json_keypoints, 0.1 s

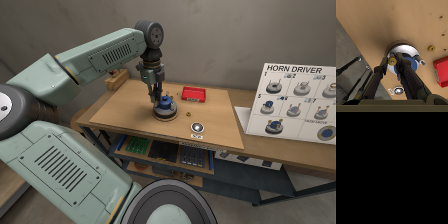R 652 67 117, 0 0 -100, 81 -58 0, 20. Base. Camera 237 1 436, 71 1 -70, 2 -100 0
{"arm": {"points": [651.5, 66.9, 237.1, 635.5, 79.0, 117.1, 668.1, 55.7, 117.1]}, "base": [0.0, 0.0, 0.000]}

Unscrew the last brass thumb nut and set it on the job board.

{"arm": {"points": [652.7, 66.8, 238.1, 637.4, 69.7, 118.1, 668.3, 65.1, 118.1]}}
